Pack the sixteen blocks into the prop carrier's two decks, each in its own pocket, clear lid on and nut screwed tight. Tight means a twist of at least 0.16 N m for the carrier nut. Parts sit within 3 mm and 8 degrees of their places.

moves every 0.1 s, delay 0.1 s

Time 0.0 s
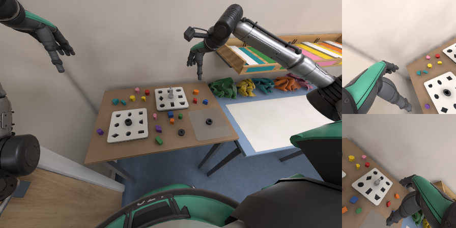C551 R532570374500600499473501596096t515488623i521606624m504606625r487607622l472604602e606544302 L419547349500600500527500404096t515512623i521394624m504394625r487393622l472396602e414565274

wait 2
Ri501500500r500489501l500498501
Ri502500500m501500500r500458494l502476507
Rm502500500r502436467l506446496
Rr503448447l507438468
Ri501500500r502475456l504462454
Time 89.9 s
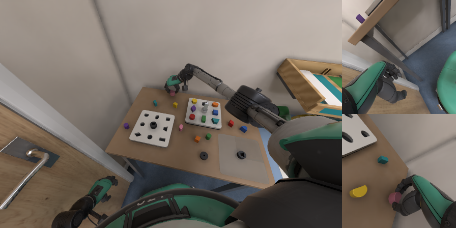C551 R508628404505597524402500520028t515525624i524567625m506570626r490542556l478542551e564564315 L432678270500600500479500402040t515481625i521426625m504426625r488425622l473423609e423585176

Rt500509498i500498499r500501499
Rt500510498
Rt500515497i499496499m500491497r500501500
Rt501520495i498493499m499489497
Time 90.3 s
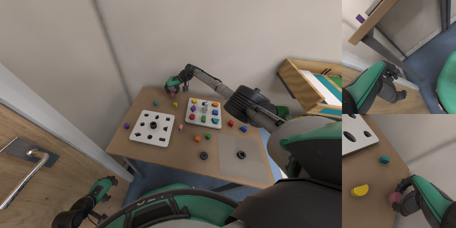C551 R508628404505597524402500519029t515525624i524567625m507570625r490543556l478542551e563564316 L432678270500600500479500402040t515481625i521426625m504426625r488425622l473423609e423585176

Rt501520494m499488496
Rt501519495
Rt501516496i499494498m500489496
Rt500513497i499495499m500490497
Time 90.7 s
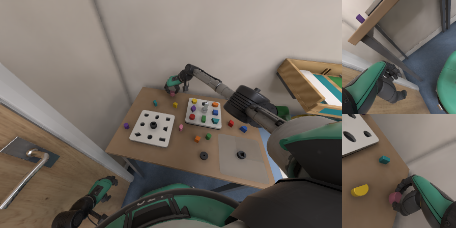C551 R508628404505597524402500519028t515526624i523568625m506570626r490543556l478542551e563564316 L432678270500600500479500402040t515481625i521426625m504426625r488425622l473423609e423585176

R500500501t500511497i500496499m500491497
R501503502498500501500m500492497
R501506501496500503500t500510497i500497499
R500506500496500502500
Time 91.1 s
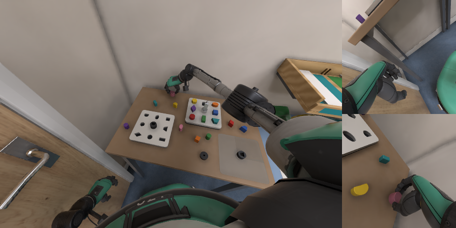C551 R508629404503597522402499519028t515525624i524567625m506570625r490543556l478542551e561564316 L432678270500600500479500402040t515481625i521426625m504426625r488425622l473423609e423585176

R500504500t500513497i499496499m500491497
R500502500t501518496i499494499m500489497
R500502499t501521494i499492498m500488496
hold
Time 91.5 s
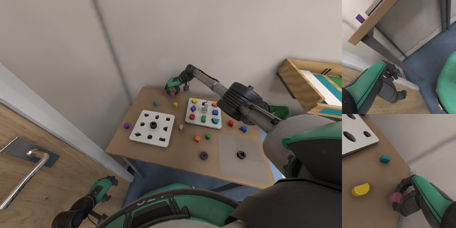C551 R508631404502598520402498519028t515525624i524567625m506569625r490543556l478542551e557563317 L432678270500600500479500402040t515481625i521426625m504426625r488425622l473423609e423585176

Rt501519495i499494498
Rt501517496i499495499m500489496
hold
Rt501513497i499496499m500491497
R500501500500501500500t500505499i500498499m500497499
Rt500499500i500501500m500501500
Rt500499500
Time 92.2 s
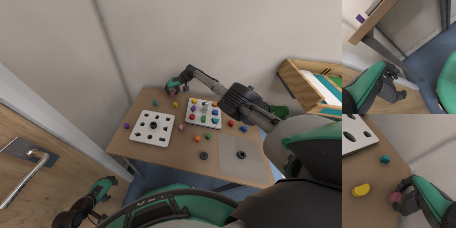C551 R508631404502598520402498519028t514525624i524567625m506570625r490543556l478542551e557563317 L432678270500600500479500402040t515481625i521426625m504426625r488425622l473423609e423585176

Rt500498500i500502500m500502500
Rt500498500i500503500m500502500
R500497500t500494500i500506500m500506500r500499501l500499501
R500486501500503500500t501492500i500509501m500507500r500500503l500500503
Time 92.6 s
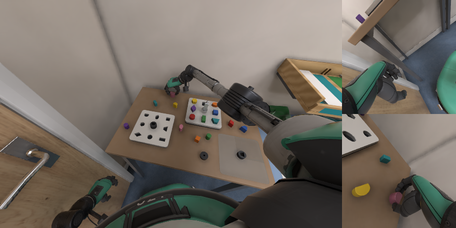C551 R508632404502598520402499519033t514522624i524569625m506572626r490543556l478542551e557563316 L432678270500600500479500402040t515481625i521426625m504426625r488425622l473423609e423585176

R500476501499509500500r500499504l501498505
R499478501498521501500i500505500r500497505l500499503e528498498
R498486501497531502500m501501500r500498506l501497504e525498498
R498492500496535503500
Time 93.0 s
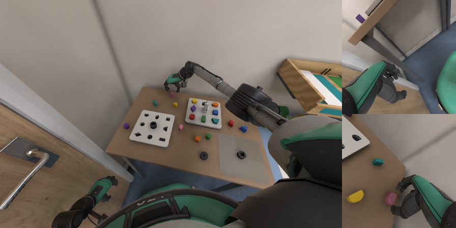C551 R508624404506598518406499535048t515515624i524578626m506579626r490541560l478540555e565563316 L432678270500600500479500402040t515481625i521426625m504426625r488425622l473423609e423585176

R498495500496536503500r500501503l501499503
R498496501497536503500r500500502
R498496501497537503500
R498497501497537504500l500501501
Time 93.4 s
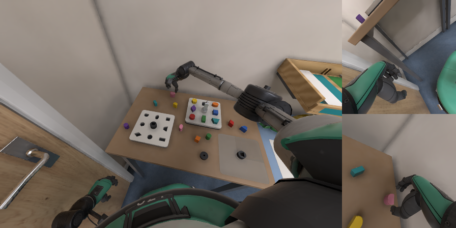C551 R508622404510599508437500578049t515514624i524579625m507579626r490541565l479538559e570563315 L432678270500600500479500402040t515481625i521426625m504426625r488425622l473423609e423585176

R499498501498537504500
R499499500499536504500
R500499500499536504500e480499503
R500500500499536504500
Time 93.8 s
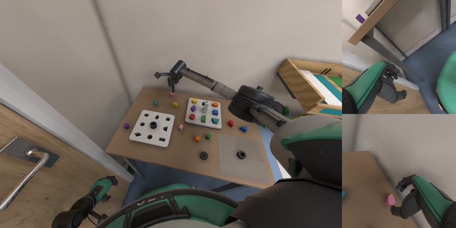C551 R508621404506600501487500599049t515514624i524579625m507579626r490540566l479539559e565564316 L432678270500600500479500402040t515481625i521426625m504426625r488425622l473423609e423585176

R500501500500535503500
R499505499500528502500
R499508500500518502500
R500506500500509501500
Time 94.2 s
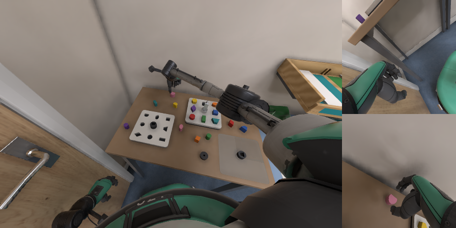C551 R507622405501600499535500594049t515514624i524579625m507579626r490540566l479539559e555563316 L432678270500600500479500402040t515481625i521426625m504426625r488425622l473423609e423585176

R501502499500504500500
hold
R500500500
hold
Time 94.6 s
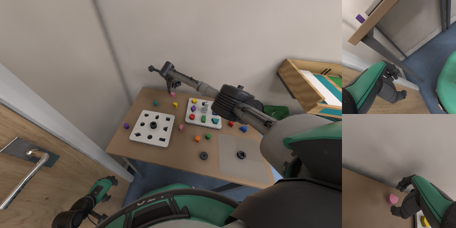C551 R507623404500600500543500590049t515514624i524579625m507579626r490540566l479539559e552563316 L432678270500600500479500402040t515481625i521426625m504426625r488425622l473423609e423585176

R500500500
hold
hold
R501505500500499500500t500501500i500499500m500499499
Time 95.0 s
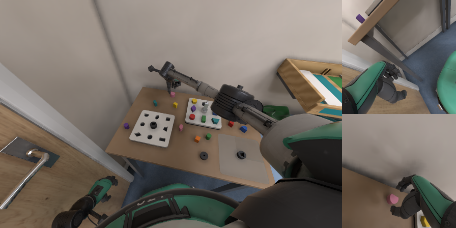C551 R507623405500600500543500590049t515514624i524579625m507579626r490540566l479539559e551563316 L432678270500600500479500402040t515481625i521426625m504426625r488425622l473423609e423585176

R502510501500498500500t500512499i499495500m500494499r500500499l500500499
R501513501t500502500i500498500m500497500r500500501l501500500
R500514500t500508500i499496500m500496500r500500499
R500512499t502522495i499488498m499489497r500501498l500500498
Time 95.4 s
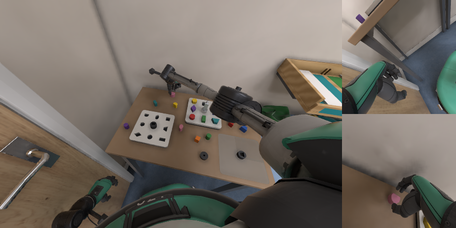C551 R508628405500600499541501591040t515520624i524576625m507575625r490540566l479539559e551564316 L432678270500600500479500402040t515481625i521426625m504426625r488425622l473423609e423585176

R500509499t500499500i500499500m500499500r500501500l500500501
Rr500500501l500500501
R500502500t499486502i501506501m500506502
hold
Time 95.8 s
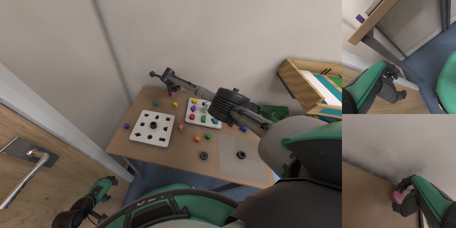C551 R508631405500600499541500591036t515522624i523574625m506573625r490541566l479539560e549565315 L432678270500600500479500402040t515481625i521426625m504426625r488425622l473423609e423585176

Rt500498500i500501500m500501500
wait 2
Rt500503500i500498500m500497500
R500500500500501500500t500509500i500492500m500492500
Rt500502500i500497500m500498500
R500500500500499500500t501512498i499495499m500495498r500500499l500500499
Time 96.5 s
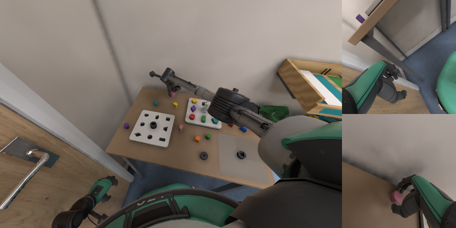C551 R508631405500600499542500591036t515521624i524573625m506572625r490540566l479539560e549565315 L432678270500600500479500402040t515481625i521426625m504426625r488425622l473423609e423585176

Rt500500501i500498500m500498500r500499500l500499500
Rt500502500i500496500m500496500r500499500
R501499499t499501501m500497501
R502496499500499500500i500496500m500496500r500501500
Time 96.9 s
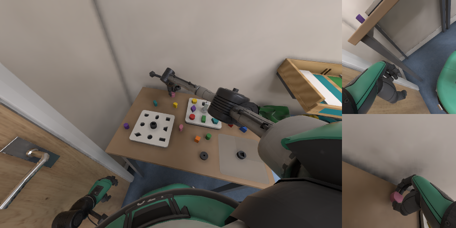C551 R508631405500600499541500591026t515526624i523568625m506568625r490540566l478539560e549565315 L432678270500600500479500402040t515481625i521426625m504426625r488425622l473423609e423585176

R505485498500495500500t501513497i499495499m500495498r500501499l500501499
R510475495500489500500t503529489i498487496m499487494r500500497l501501498e537497503
R522475490500479500500t505540481i498482493m499482491r500500497l501501497
R533480486499469500500t504535484i498483494m499484493r500500497
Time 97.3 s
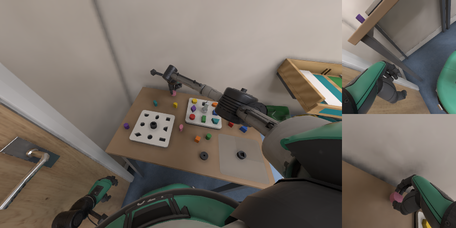C551 R510625404500600500533500594021t515529624i523566625m506565625r490540565l478539559e558565315 L433678270500600500479500402040t515481625i521426625m504426625r488425622l473423609e423585176

R538484483499464501500t504534485i498482494m499482493r500500497l501500497
R538488482500463501500t503531487i498483494m499484493r500500497
R538492483500463501500t503528489i498485495m500485494r500500497l500500498
R538494483499463500500t502523492i499488497m500488496r500500497l500500498
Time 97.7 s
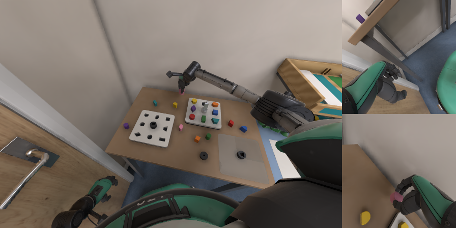C551 R525619397500600500485500599020t515530624i523565625m506565625r490540561l479539555e586563309 L432678270500600500479500402040t515481625i521426625m504426625r488425622l473423609e423585176

R538495484499464500500t501519494i499490498m500491497l500500498
R538497484499464501500t501515495i499492498m499492497r500501498l500501498
R539499485499464501500t501512496i499494498m499493497r500501498l500501498
R539500485500464501500t501510497i499495498m499495498
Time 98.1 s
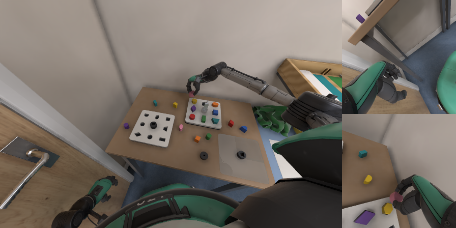C551 R541617389501600499436502577021t515530624i524566626m507566625r490540558l479540553e602558302 L432678270500600500479500402040t515481625i521426625m504426625r488425622l473423609e423585176

R537503485500465501500t501511497i500494498m500494497r499501499l500501499
R533507486500467501500t501518495i499491498m500491497r499502499
R524513490499476501500t502527491i499487496m500487495
R514516494499486500500t503530488i498485495m499485494
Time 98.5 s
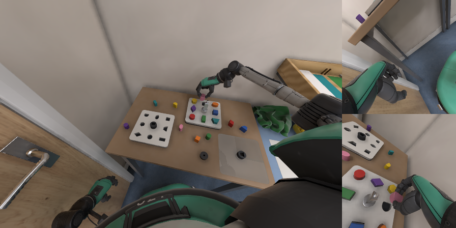C551 R556618383500600500406500535021t515529624i524565625m506565625r490541557l478541551e605558299 L432678270500600500479500402040t515481625i521426625m504426625r488425622l473423609e423585176

R506511497t503529489
R502504499t503526491i498487496m499486495
Rt502523492i498488496m500488495
Rt502522493i499489497m500489496
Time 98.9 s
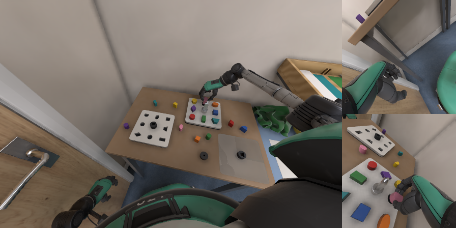C551 R560623381500600499403500523020t515529624i524565625m506565625r490542556l478541551e603559300 L432678270500600500479500402040t515481625i521426625m504426625r488425622l473423609e423585175

Rt502518494i499491497m500491496
R500499500500499500500t502516495i499492498m499492497r500501499
Rt501514496i499493498m499493497
Rm499492497
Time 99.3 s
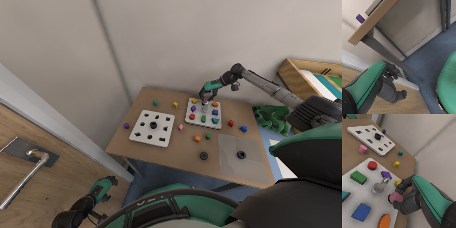C551 R560623381500600499403500522021t515529624i524565625m507565625r490543556l478541551e603560300 L432678270500600500479500402040t515481625i521426625m504426625r488425622l473423609e423585176

Rt501515496
Rt501516495
R499500500i499492498
R498502501t502517495
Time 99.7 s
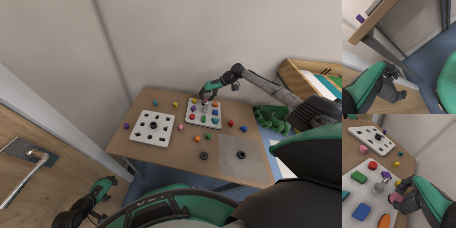C551 R560623381500600499402500522021t515529624i524565625m506565625r490543556l478541551e603560300 L432678270500600500479500402040t515481625i521426625m504426625r488425622l473423609e423585176

R498505501t502518495m500491497
R499506501t502519494i499491497
R500506500
R500506500t502518495
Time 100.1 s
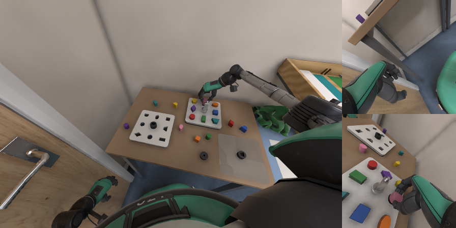C551 R559625381500600499402500522021t515529624i524565625m507565625r490543556l478541551e602560300 L432678270500600500479500402040t515481625i521426625m504426625r488425622l473423609e423585176

R500507499e500499501
R500507499
R500507500
R500506500i499493499
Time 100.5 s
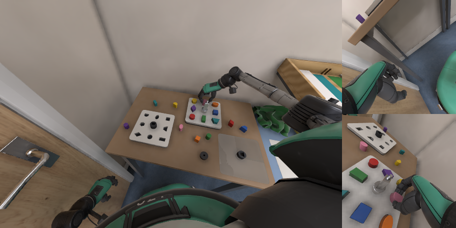C551 R560628381500600499402500522021t515529624i524564625m507565625r490543556l478541551e601560301 L432678270500600500479500402040t515481625i521426625m504426625r488425622l473423609e423585176

hold
Rt502517495i499493498m499492497
Rt501515496m499493497
Rt501512497i499494498m499494498
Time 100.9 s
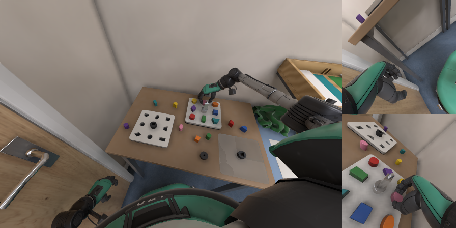C551 R560629381500600499402500522021t516529624i524565625m506565625r490543556l478541551e601561301 L432678270500600500479500402040t515481625i521426625m504426625r488425622l473423609e423585176

hold
Rt501509498i499496499m500495498
Rt500503499i500499499m500498499
R500500500500501500500t500499500i500501500m500501500
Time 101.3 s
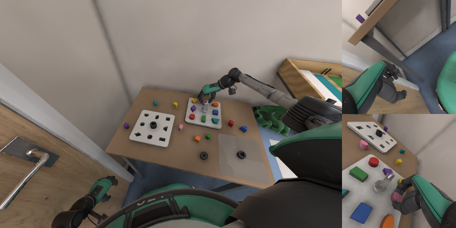C551 R560629381500600499402500522022t516528625i524565625m506565625r490543556l478541551e601561301 L432678270500600500479500402040t515481625i521426625m504426625r488425622l473423609e423585176

Ri500501500
R500500500500499500500t500499500i500502500m500502500
Rt500498500i500503500m500503500
R499498500t500495500i500505500m500505500r500499501l500499501
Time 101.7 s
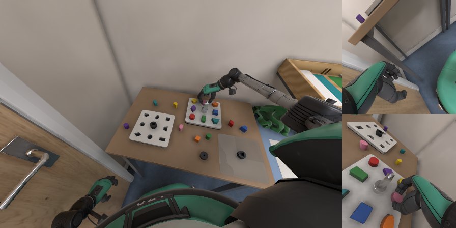C551 R560629381500600499402500522025t515526625i524567625m506567625r490543556l478541551e601561301 L432678270500600500479500402040t515481625i521426625m504426625r488425622l473423609e423585176

R498488499i500503500r500499502l500499504
R495477497500498500500t500497500r500498506l500499503
R481475490500490500500r500499504l501499506
R466480482500483500500r500497504
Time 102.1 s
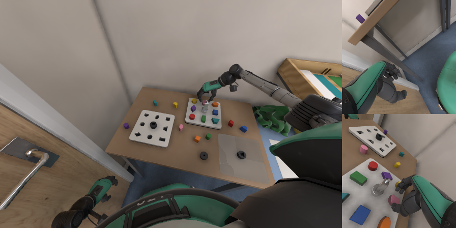C551 R558622380500600499402500519034t515522625i524571625m506571625r490541560l478540554e602559300 L432677270500600500479500402040t515481625i521426625m504426625r488425622l473423609e423585175

R455486476500478500500r500498503l501499504
R451490473500476500500r500499503l500500502
R450493472499475500500r500500502e484503511
R450495472499475500500r500500502e480503513
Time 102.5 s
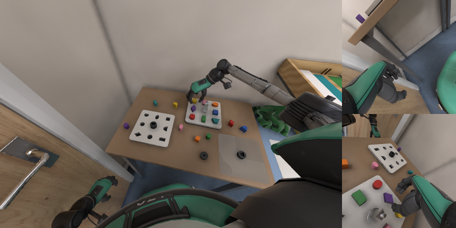C551 R538617370500600500401500486034t515522625i524571625m506572625r490539564l478539559e600560302 L432678270500600500479500402040t515481625i521426625m504426625r488425622l473423609e423585176

R449496472499475501500r500501502e475505514
R449497472499475501500e472506514
R450499472500475500500
R450501472500475500500
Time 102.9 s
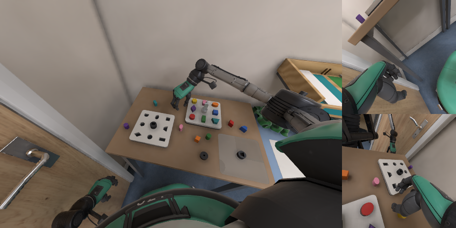C551 R517615358500600499413500450034t515522625i524571625m506572625r490540566l478539559e590561308 L432678270500600500479500402040t515481625i521426625m504426625r488425622l473423609e423585176

R450501472499476500500
R450502472499476500500
R452506473500476500500
R456508475500479500500e457501506
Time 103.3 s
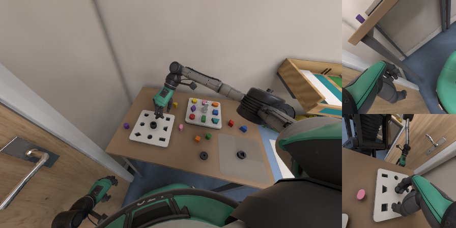C551 R495616346500600499438499422034t515522625i524571625m506572625r490540566l478539559e573564314 L432677270500600500479500402040t515481625i521426625m504426625r488425622l473423609e423585175

R469511482500485500500
R483514490500491500500
R493510496
R498503499
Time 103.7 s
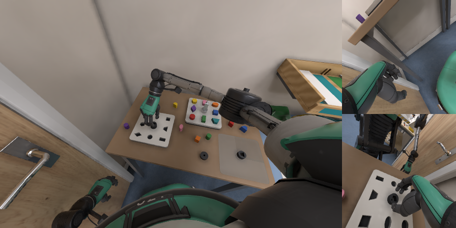C551 R484621339501600499455499411034t515522625i524571625m506572625r490540566l478539559e558566315 L433678270500600500479500402040t515481625i521426625m504426625r488425622l473423609e423585176

hold
hold
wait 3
R500501500t500495500i500506501m500505500
R499502500t500491500i500510501m500509500
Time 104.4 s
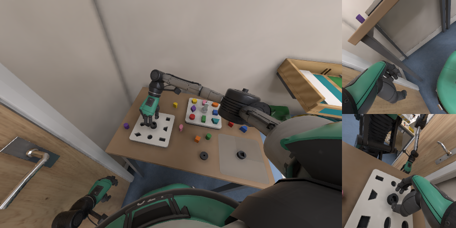C551 R483622339501600499454499411034t515522625i524571625m506572625r490540566l478539559e557566315 L432678270500600500479500402040t515481625i521426625m504426625r488425622l473423609e423585176

R498505499t500492500i500509500
R498508499
R499512499
R500514500
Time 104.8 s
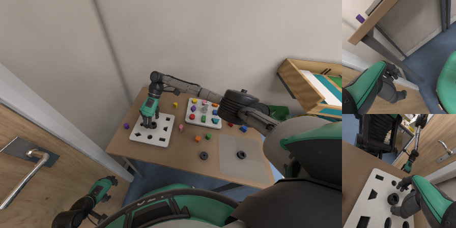C551 R483624339501600499454499411051t515514625i524580625m506580625r490540566l478539559e557567315 L432678270500600500479500402040t515481625i521426625m504426625r488425622l473423609e423585176

R500512500
R500508500
R500504500
hold
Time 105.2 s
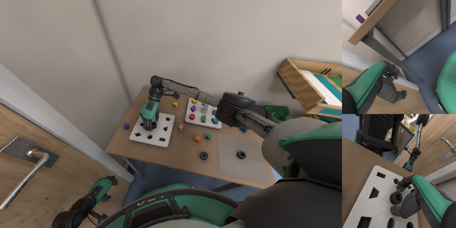C551 R483629339501600499454499411052t515513625i524581625m506580625r490540566l478539559e555568314 L432678270500600500479500402040t515481625i521426625m504426625r488425622l473423609e423585176

R500500500
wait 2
Rt500507500i500494500m500494500
R500499500500501500500t500513500i500489500m500488500
R500499500500500500500t500513500i500488500m500488500
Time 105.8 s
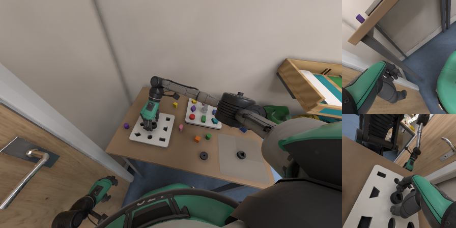C551 R483629339501600499454499411046t515516625i524578625m506578626r490540566l478539559e555568314 L432678270500600500479500402040t515481625i521426625m504426625r488425622l473423609e423585176

Rt500504499i500498500m500498499
Rt501518495i499492498m500492497r500500498l501500499
Rt503534487i498484495m499484493r500500497l501500497
Rt505542480i497478493m499478491
